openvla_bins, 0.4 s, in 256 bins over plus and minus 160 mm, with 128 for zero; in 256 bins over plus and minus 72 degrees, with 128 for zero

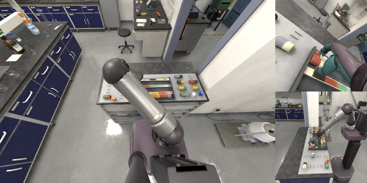R -15 -108 913, -1 51 86, -3 -86 51, 50, tips 14 14 124, 24 79 125, 6 79 125, -10 41 60, -22 41 54. Base. Camera 796, 0 -51 -86

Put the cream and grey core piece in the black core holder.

68 127 120 128 127 126 129 128 129 128 128 128 128 128 128 128 128 128 130 128 127 130 128 128 128
